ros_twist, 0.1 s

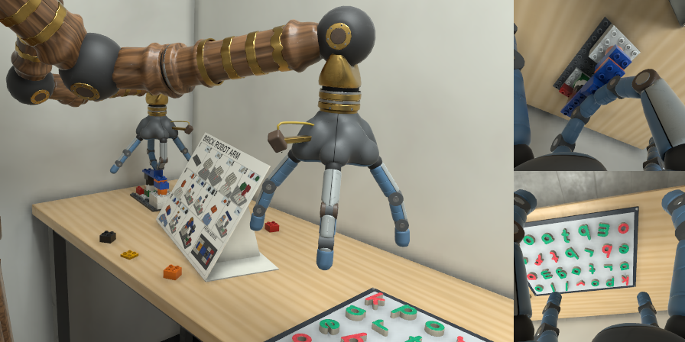R 630 25 269, 0 0 -100, 0 100 0, 195, tips 0 -110 179, 109 0 179, 0 109 179, -109 0 179. L 61 808 116, 0 1 -100, 64 -77 -1, 0, tips 0 5 159, 134 0 167, 0 -11 163, -140 0 163. Base. Camera 635 -711 540, -16 96 -25, 98 17 5

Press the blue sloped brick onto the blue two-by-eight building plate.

right_twist: {linear: {x: 0.000, y: 0.000, z: 0.000}, angular: {x: 0.00, y: 0.00, z: 0.00}}
right_gripper: {position: 0.195}
right_thumb: {thumb_x: 0.000, thumb_y: 0.000, thumb_z: 0.000}
right_index: {index_x: 0.000, index_y: 0.000, index_z: 0.000}
right_middle: {middle_x: 0.000, middle_y: 0.000, middle_z: 0.000}
right_ring: {ring_x: 0.000, ring_y: 0.000, ring_z: 0.000}
left_twist: {linear: {x: -0.001, y: -0.001, z: -0.003}, angular: {x: 0.00, y: 0.00, z: 0.00}}
left_gripper: {position: 0.001}
left_thumb: {thumb_x: 0.000, thumb_y: 0.000, thumb_z: 0.000}
left_index: {index_x: -0.006, index_y: 0.000, index_z: 0.010}
left_middle: {middle_x: 0.000, middle_y: 0.000, middle_z: 0.000}
left_ring: {ring_x: -0.012, ring_y: 0.000, ring_z: -0.006}
cmd_vel: {linear: {x: 0.000, y: 0.000}, angular: {z: 0.00}}
